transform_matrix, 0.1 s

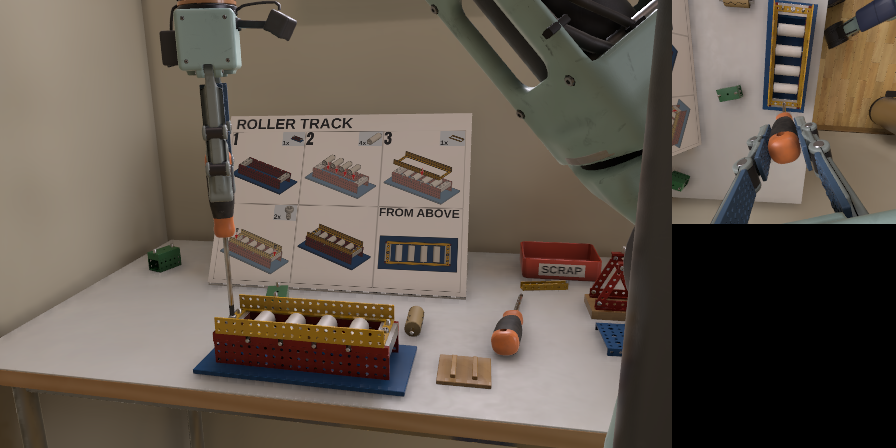R 479 266 225, -1 0 -100, -99 11 1, 31. Base. Camera -208 274 347, 95 -19 -26, -21 -98 -3
matrix: -0.110 -0.994 -0.007 0.479 -0.994 0.110 0.000 0.266 0.001 0.006 -1.000 0.225; gripper: 0.031
base: 0.000 0.000 0.000

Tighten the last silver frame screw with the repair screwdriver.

matrix: 0.082 -0.997 0.002 0.479 -0.997 -0.082 0.002 0.266 -0.001 -0.002 -1.000 0.233; gripper: 0.022
